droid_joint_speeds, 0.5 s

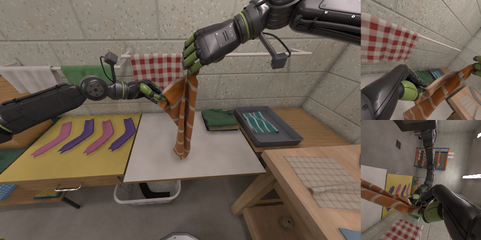R joints 137 37 -113 88 -15 54 66, 484 -33 481, 60 49 -63, -65 76 -4, 0, tips 13 46 121, 22 55 125, 4 56 124, -12 52 122, -27 54 109. L joints 97 54 -87 105 107 -30 60, 521 61 364, -11 -87 -48, -99 14 -2, 0, tips 14 -41 125, 22 -50 126, 3 -49 126, -13 -47 122, -28 -49 110. Torso joints 440. Base. Head 0 40. Camera 108 0 599, 76 0 -65, 0 -100 0

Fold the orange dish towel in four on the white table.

[0.13, -0.14, -0.05, -0.03, -0.24, 0.19, -0.16, 1.00, 0.000, 0.000, 0.000, 0.000, 0.000, 0.000, 0.000, 0.000, 0.000, 0.000, 0.000, 0.000, 0.000, 0.000, 0.000, 0.07, 0.02, -0.02, 0.02, -0.07, -0.09, 0.03, 0.99, 0.000, 0.000, 0.000, 0.000, 0.000, 0.000, 0.000, 0.000, 0.000, 0.000, 0.000, 0.000, 0.000, 0.000, 0.000, 0.000, 0.000, 0.000, 0.000, 0.00, 0.00]
